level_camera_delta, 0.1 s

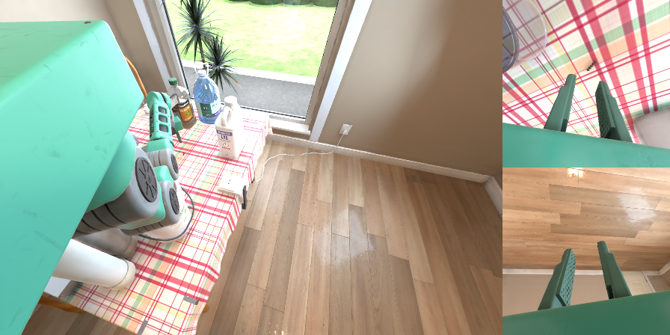R 245 475 -317, 26 97 1, -7 1 100, 33. L -394 685 705, 0 100 0, 83 0 55, 30. Base. Head 86 52. Camera 773, 0 78 62, 100 0 0

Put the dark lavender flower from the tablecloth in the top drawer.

L504518502500510500500 B500500500 E500500
